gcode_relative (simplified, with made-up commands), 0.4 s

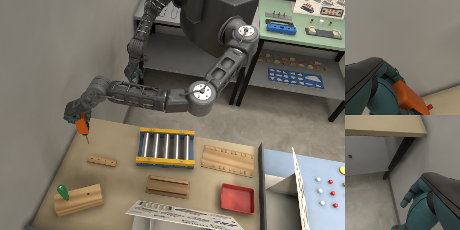R 271 -231 84, -43 0 -90, 90 -1 -43, 23, tips 15 20 124, 15 73 126, 6 43 74, -10 40 66. L 697 71 319, -1 -2 -100, -86 51 0, 36, tips 16 -20 124, 24 -71 125, 6 -71 125, -11 -43 56. Base. Camera 817 814 1211, -39 -49 -78, -82 56 6

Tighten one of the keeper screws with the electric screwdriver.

T1 G91 G1 X0.0 Y0.0 Z0.0 A0.0 B0.0 C0.0 S23.3
T2 G91 G1 X0.0 Y0.0 Z0.0 A0.0 B0.0 C0.0 S20.7
M100 (base) -51.3 -52.0 11.7
